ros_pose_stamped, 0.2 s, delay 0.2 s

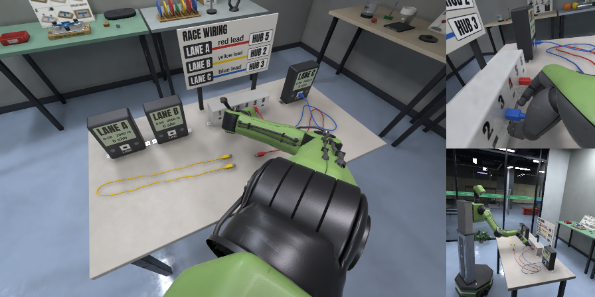R 410 -637 56, 57 -39 -73, -54 -84 3, 20, tips 15 22 125, 15 71 126, 6 43 73, -10 40 66. Base. Head -54 52. Camera 94 -62 634, 36 -50 -78, -81 -58 0
pose: {position: {x: 0.4100, y: -0.6366, z: 0.0563}, orientation: {x: 0.893, y: -0.255, z: 0.352, w: 0.117}}
gripper: {position: 0.0198}
thumb: {thumb_x: 0.0153, thumb_y: 0.0224, thumb_z: 0.1247}
index: {index_x: 0.0149, index_y: 0.0713, index_z: 0.1257}
middle: {middle_x: 0.0061, middle_y: 0.0430, middle_z: 0.0734}
ring: {ring_x: -0.0101, ring_y: 0.0399, ring_z: 0.0655}
base: {forward: 0.0000, left: 0.0000, turn_left: 0.000}
head: {pan: -0.948, tilt: 0.901}

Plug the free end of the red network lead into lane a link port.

pose: {position: {x: 0.3943, y: -0.6278, z: 0.0671}, orientation: {x: 0.891, y: -0.251, z: 0.354, w: 0.134}}
gripper: {position: 0.0195}
thumb: {thumb_x: 0.0151, thumb_y: 0.0225, thumb_z: 0.1247}
index: {index_x: 0.0148, index_y: 0.0708, index_z: 0.1256}
middle: {middle_x: 0.0060, middle_y: 0.0433, middle_z: 0.0730}
ring: {ring_x: -0.0101, ring_y: 0.0399, ring_z: 0.0656}
